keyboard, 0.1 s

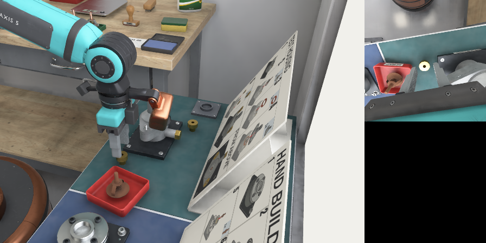R -132 517 633, 0 100 0, 22 0 98, 40. Camera 569, 1 57 82, 100 -3 0

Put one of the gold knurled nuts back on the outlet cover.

> f4 s1
